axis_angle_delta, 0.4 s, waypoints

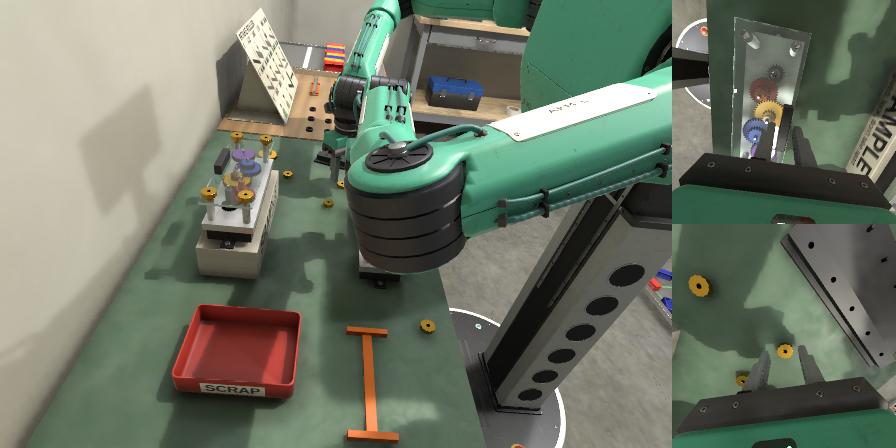R 469 -203 40, 0 0 -100, -75 -67 0, 41. L 422 1 111, 0 0 -100, 100 1 0, 25. Base. Camera 519 657 552, -5 -79 -62, -99 -2 10

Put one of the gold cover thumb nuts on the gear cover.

right position: 0.0 0.0 0.0; rotation: -0.92 -0.35 -0.19 0.1
left position: -1.0 1.9 3.1; rotation: 0.00 0.00 1.00 7.9; gripper: 3.0
base: 0.0 0.0 0.0
